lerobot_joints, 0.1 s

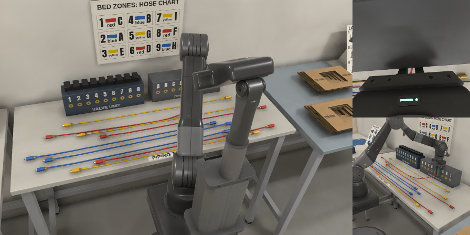R joints 19 48 62 0 71 -19, 615 -259 66, -1 0 -100, 0 -100 0, 15. Torso joints 405. Base. Camera -611 331 1006, 71 -28 -65, -33 -94 6
{"j1.pos": 18.8, "j2.pos": 48.1, "j3.pos": 61.7, "j4.pos": -0.3, "j5.pos": 70.5, "j6.pos": -18.7, "grip.pos": 13, "t1.pos": 405.0, "forward.pos": 0.0, "left.pos": 0.0, "turn_left.pos": 0.0}

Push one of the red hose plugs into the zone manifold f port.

{"j1.pos": 18.8, "j2.pos": 48.1, "j3.pos": 61.8, "j4.pos": -0.2, "j5.pos": 70.3, "j6.pos": -18.7, "grip.pos": 0, "t1.pos": 405.0, "forward.pos": 0.0, "left.pos": 0.0, "turn_left.pos": 0.0}
